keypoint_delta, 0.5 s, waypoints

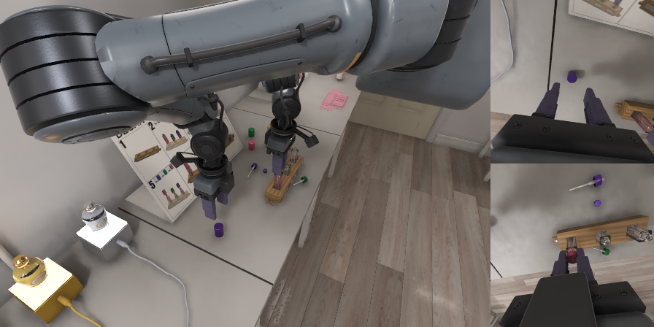R 104 530 622, 0 100 0, 47 0 88, 20. L -70 527 463, 0 100 0, 46 0 89, 46. Camera 1440, 0 64 77, 100 0 0

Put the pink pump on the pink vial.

R501505500503501504498501496
